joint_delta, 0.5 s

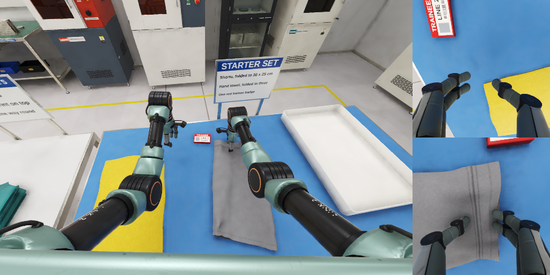R joints 44 -12 43 -9 -85 14, 626 -121 20, 2 0 -100, 100 -9 2, 38, tips 0 -28 146, 12 26 147, -12 26 146. L joints 35 -8 76 -7 -111 -5, 585 177 118, 0 0 -100, -99 12 0, 38, tips 0 28 146, 12 -27 146, -12 -27 146. Torso joints 759. Base. Head 1 51. Camera 130 2 714, 62 1 -78, 2 -100 0

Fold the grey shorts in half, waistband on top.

R502500495501502501501t500500499i500501500m500501501 L501500499500500500499t500500501i500500500m500499500 B500500500
